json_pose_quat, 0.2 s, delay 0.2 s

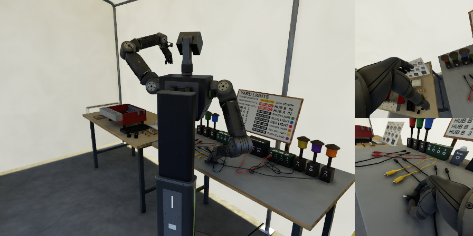R 232 -85 823, 1 55 -84, 100 -1 0, 3, tips 14 27 91, 16 47 92, 6 38 52, -8 36 47, -18 35 43. L 480 305 1465, 0 0 -100, -100 0 0, 81, tips 13 10 103, 18 -89 104, 3 -90 105, -11 -90 102, -24 -88 86. Base. Camera -1211 -461 1570, 89 37 -28, 38 -92 0
{"right": {"position": [0.232, -0.085, 0.823], "rotation": [0.200, -0.682, -0.673, -0.204], "gripper": 0.003, "thumb": [0.014, 0.027, 0.091], "index": [0.016, 0.047, 0.092], "middle": [0.006, 0.038, 0.052], "ring": [-0.008, 0.036, 0.047], "little": [-0.018, 0.035, 0.043]}, "left": {"position": [0.480, 0.305, 1.465], "rotation": [0.001, 0.707, -0.707, 0.000], "gripper": 0.081, "thumb": [0.013, 0.010, 0.103], "index": [0.018, -0.089, 0.104], "middle": [0.003, -0.090, 0.105], "ring": [-0.011, -0.090, 0.102], "little": [-0.024, -0.088, 0.086]}, "base": [0.000, 0.000, 0.000]}

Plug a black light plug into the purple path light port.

{"right": {"position": [0.230, -0.071, 0.821], "rotation": [0.202, -0.680, -0.675, -0.204], "gripper": 0.000, "thumb": [0.015, 0.035, 0.088], "index": [0.017, 0.039, 0.088], "ring": [-0.009, 0.036, 0.047]}, "left": {"position": [0.479, 0.306, 1.465], "rotation": [0.000, 0.707, -0.707, 0.000]}}
